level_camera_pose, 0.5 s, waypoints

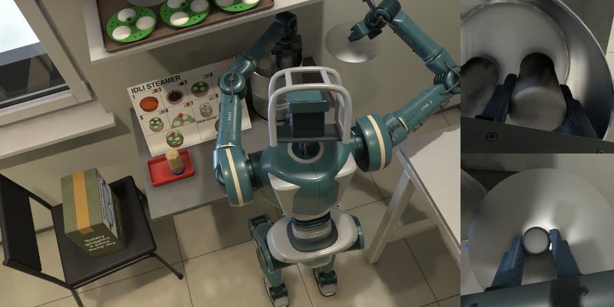R 318 1154 1178, -28 86 42, 82 0 57, 31. L 74 1272 1183, 0 100 0, 100 0 2, 49. Base. Camera 1491, -9 84 53, 99 11 0
R580788544472586542582500557031 L518818546500600500600500502049 B500500500

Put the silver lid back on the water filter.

R580788545472587541582500557000 L518818546500600500599500486040
